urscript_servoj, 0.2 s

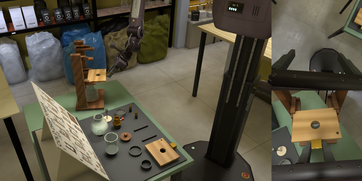R joints -40 95 -33 101 11 -36 131, 307 -590 171, 45 -45 -77, -71 -70 0, 27. L joints -55 23 -14 144 18 -67 9, 254 198 255, 34 -1 -94, 0 -100 1, 110. Torso joints 897. Base. Camera 1144 289 866, -64 -53 -56, -63 77 0
servoj([-0.6916, 1.6558, -0.5709, 1.7544, 0.2006, -0.6208, 2.2815]) # right
rq_move(192) # right
servoj([-0.9540, 0.4025, -0.2409, 2.5173, 0.3199, -1.1721, 0.1509]) # left
rq_move(0) # left
set_torso([0.897])
set_base([0.000, 0.000, 0.0000])

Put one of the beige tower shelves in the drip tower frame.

servoj([-0.6844, 1.6533, -0.5643, 1.7404, 0.1840, -0.6075, 2.2849]) # right
rq_move(255) # right
servoj([-0.9550, 0.4005, -0.2394, 2.5174, 0.3180, -1.1715, 0.1505]) # left
